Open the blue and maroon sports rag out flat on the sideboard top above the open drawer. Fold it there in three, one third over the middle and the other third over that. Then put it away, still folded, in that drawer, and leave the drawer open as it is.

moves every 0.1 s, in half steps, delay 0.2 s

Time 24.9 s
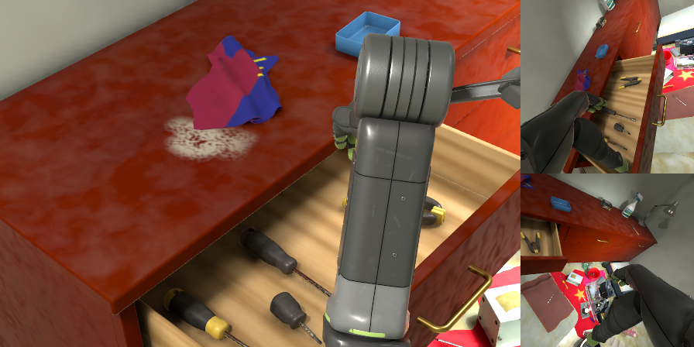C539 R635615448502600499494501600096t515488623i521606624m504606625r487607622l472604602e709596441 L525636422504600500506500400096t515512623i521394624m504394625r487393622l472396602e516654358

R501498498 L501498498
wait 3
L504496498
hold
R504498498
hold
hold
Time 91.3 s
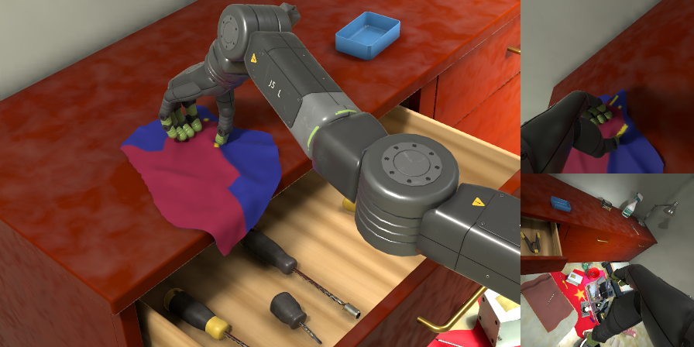C539 R635615448502600499494501600096t515488623i521606624m504606625r487607622l472604602e709595441 L468671497502600504583501444034t515477625i521428626m503428626r488428621l472426609e528634413

Lt500501500
Lt500501500m501499500
Li500498500
hold
Lt500502500
L506500502500502500500i500499500m500499500
L511500509500504500500
L515500517501506498500
L517500518500508500500
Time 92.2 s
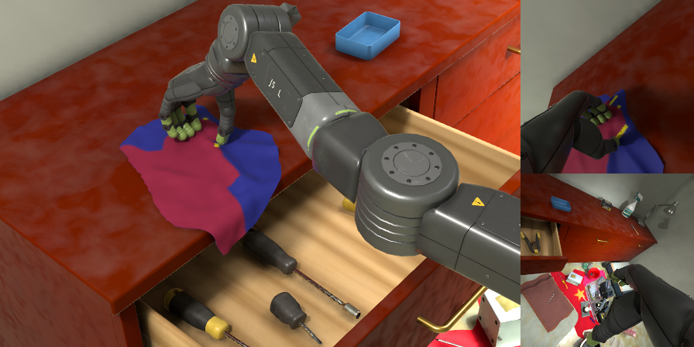C539 R635615448502600499494501600096t515488623i521606624m504606625r487607622l472604602e709595441 L469671498502600504582501443036t515478624i521428626m504428625r488428621l472426609e529634413

L515500514500506500500t501500500i500500499
L511500509500504500500i500501499
Lm500501500
L504500501t501497500r500504500l500504500
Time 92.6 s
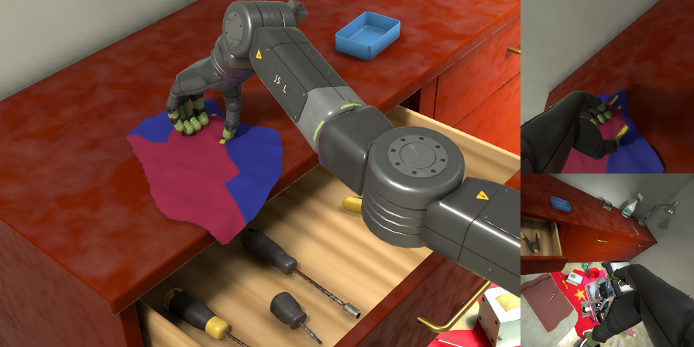C539 R635615448502600499494501600096t515488623i521606624m504606625r487607622l472604602e709595441 L471671501502600504580500440036t515479624i521428625m504428625r488428621l472426609e531634417

Lt501492499i500502500m500502500r500505500
Lt501489498i500504500m500502499l500504500
Lt501492498
Lt500497499m500502500r500502500l500502500
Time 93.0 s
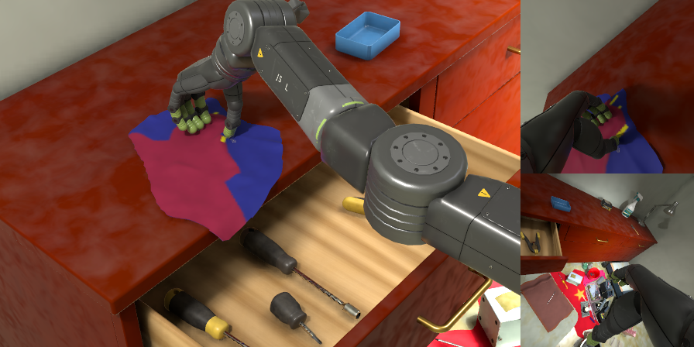C539 R635615448502600499494501600096t515488623i521606624m504606625r487607622l472604602e709595441 L471671502502600503579500439031t515475624i521429625m504429625r488432621l472429609e531634417

Lt500502501l500502500
L504494495i500500501m500500501
L508476486505502504500t500507502i500495501m500496501r500496501l500496501
L514454475510506510500t500516501i500487501m500487501r499485501l500486502
L516448452515508514500t500523501i500481500m500481500r500478500l500478500
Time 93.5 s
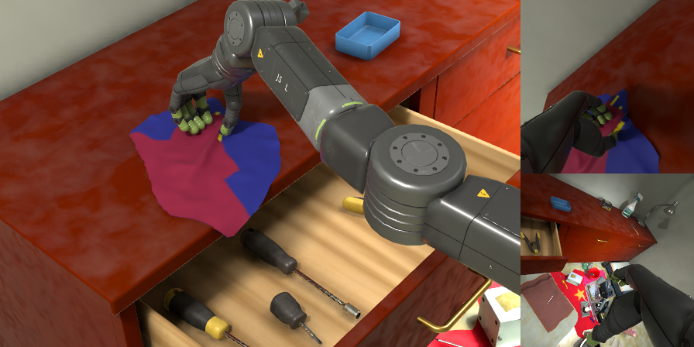C539 R635615448502600499494501600096t515488623i521606624m504606625r487607622l472604602e709595441 L472671502502600504579501439026t515471624i521431625m504431625r488434621l472432609e529633415

L517458438516510515500t500519500i500484500l501484499
L516472424518510516500m500491499r500489499
L518484411521512519500m500497500l501497499
L518492391524512521500
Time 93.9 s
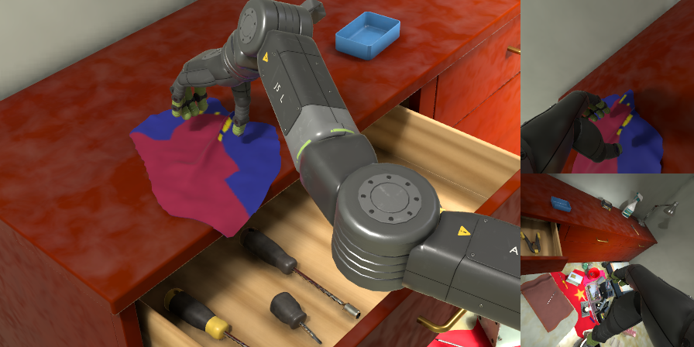C539 R635615448502600499494501600096t515488623i521606624m504606625r487607622l472604602e709595441 L474662492492599514575515436067t515494625i521412626m504412625r488413622l472410609e518635391

L518494378524514521500
L518492378524514521500
L518496378524514521500e520560352
L518500388524514521500e535554358
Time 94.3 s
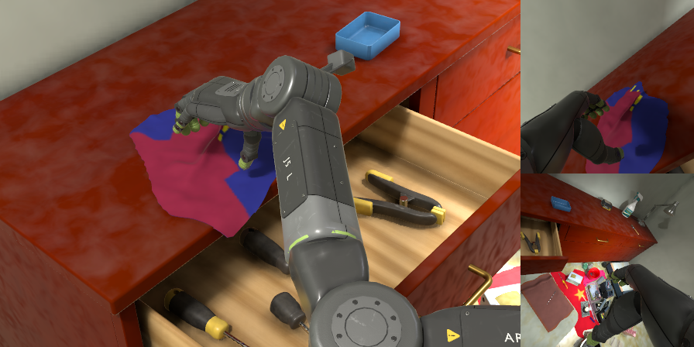C539 R635615448502600499494501600096t515488623i521606624m504606625r487607622l472604602e709595441 L477660471479593532565537434071t515496625i521410626m504410625r487410621l473409608e515648360

L519510403525514524500e546548374
L519522426525514524500e549552399
L518536451526514522500
L517542471524514521500
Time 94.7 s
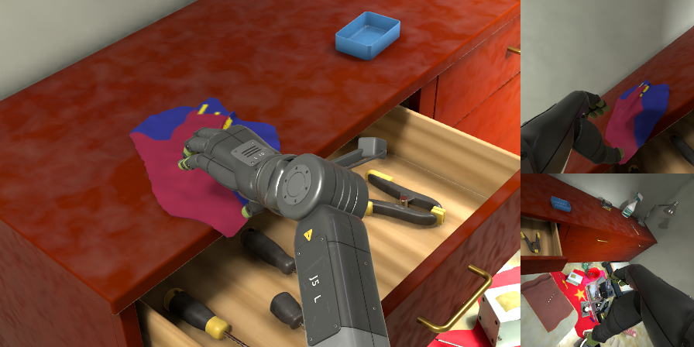C539 R635615448502600499494501600096t515488623i521606624m504606625r487607622l472604602e709596441 L481660451469581550551558437071t515496625i521410626m504410625r487410621l473409608e524659334

L513528487515510514500
L506510495
hold
hold
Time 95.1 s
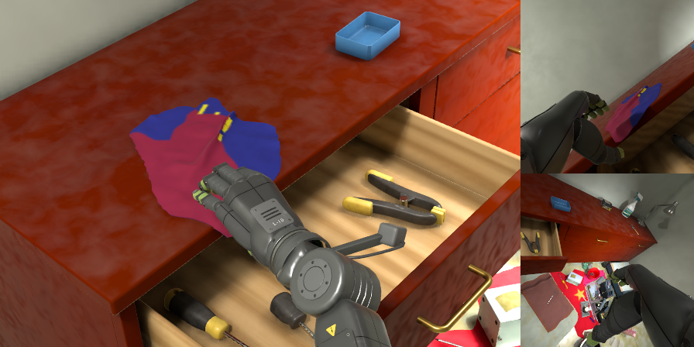C539 R635615448502600499494501600096t515488623i521606624m504606625r487607622l472604602e709596441 L483666446464569562539572442071t515496625i521410626m504410625r487410621l473409608e531668327

L500500500
L490516510
L480534520500498500500
L474540528
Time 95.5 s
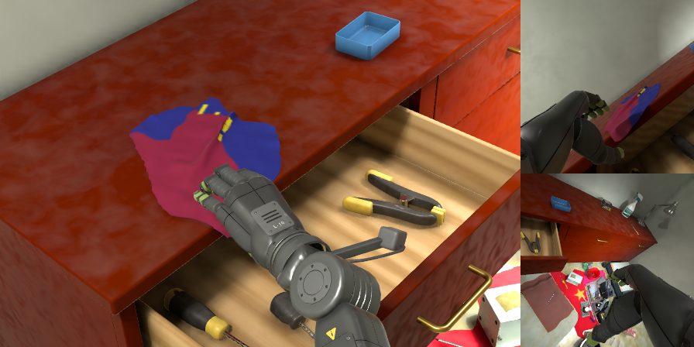C539 R635615448502600499494501600096t515488623i521606624m504606625r487607622l472604602e709596441 L483667446464570562539572442071t515496625i521410626m504410625r487410621l473409608e530668327

L473534532
L476518535
L478502531
L490482520
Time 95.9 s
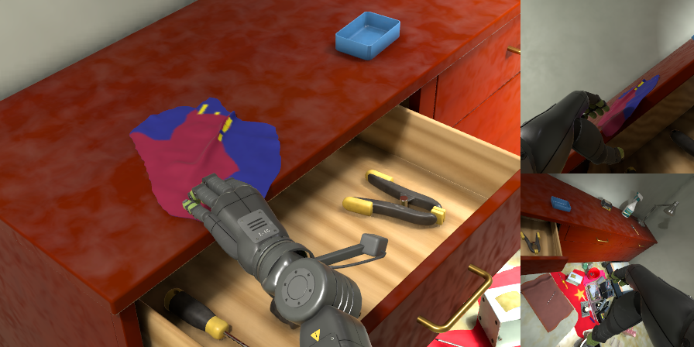C539 R635615448502600499494501600096t515488623i521606624m504606625r487607622l472604602e709596441 L477675453464570562539572442071t515496625i521410626m504410625r487410621l473409608e527671334

L501466506
L507456498
L505456496
L504470498e494480501
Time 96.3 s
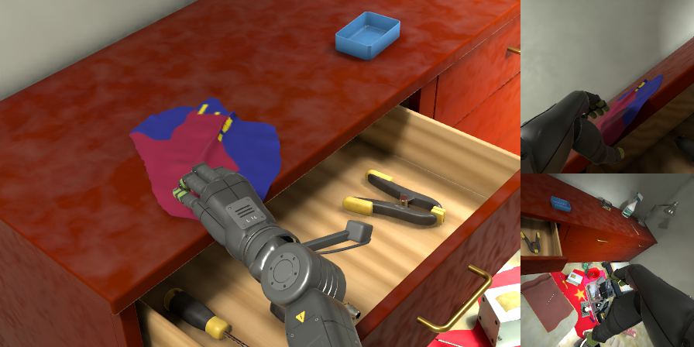C539 R635615448502600499494501600096t515488623i521606624m504606625r487607622l472604602e709596441 L475671456464570562539572442071t515496625i521410626m504410625r487410621l473409608e525668337

hold
hold
L501498498
hold
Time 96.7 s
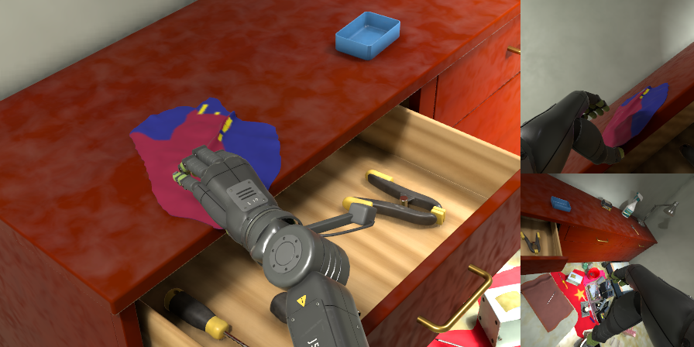C539 R635615448502600499494501600096t515488623i521606624m504606625r487607622l472604602e709596441 L476667456464570562539572442071t515496625i521410626m504410625r487410621l473409608e525666337

L502496497t500495500i500503500m500505500r500505500l500505501
L502498494
L503500492i500503500m500505500r500505500l500505500
L504500491t500496500i500504500m500505500r500505500l500504500
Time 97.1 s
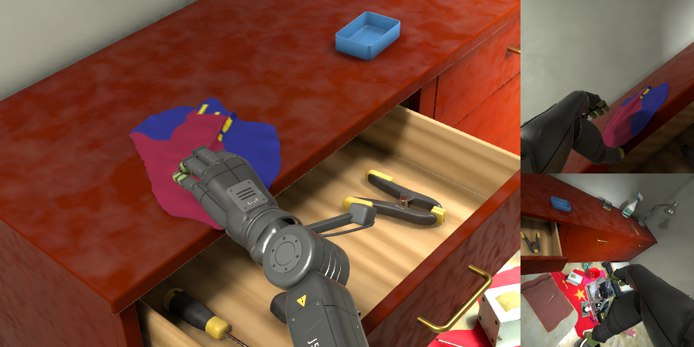C539 R635615448502600499494501600096t515488623i521606624m504606625r487607622l472604602e709596441 L476667456464570562539572442067t515494625i521412626m504413626r487412621l473412609e525666337

L506502492t499496500m500505500r500505500l500504500
L506500492t499496500i500504500m500505500r500505500l500505500
L506500492t500496500i500504500m500505500r500505500
L504500491t500496500i500504500m500505500r500505500l500504500
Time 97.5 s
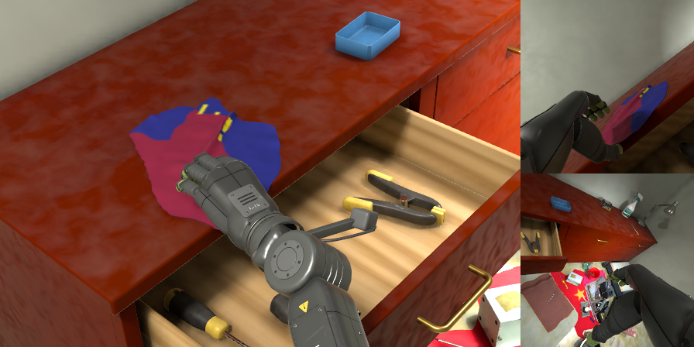C539 R635615448502600499494501600096t515488623i521606624m504606625r487607622l472604602e709596441 L476668455464570562539572442057t515489625i521416626m504419626r487418621l473417609e526667335

L506502492t500496500i500504500m500505500r500505500l500504500
L506500492t500496500i500505500m500505500r500505500l500504500
L506500492t500496500i500505500m500505500r500505500l500504500
L503500492t500496500i500506500m500505500r500505500l500504500
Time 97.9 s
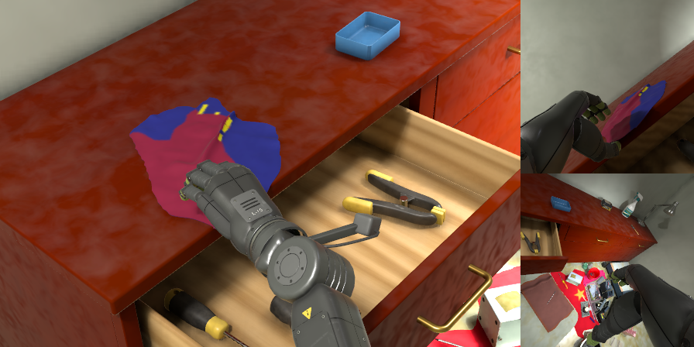C539 R635615448502600499494501600096t515488623i521606624m504606625r487607622l472604602e709596441 L477669453464570562539572442047t515484625i521421626m504425626r487425621l473423609e527668334

L505502494t500496500i500506500m500506500r500505500l500504500
L506500492t500495500i500506500m500505500r500505500l500505500
L506500492t500495500i500506500m500506500r500505500l500505500
L505500494t500495500i500506500m500506500r500505500l500505500
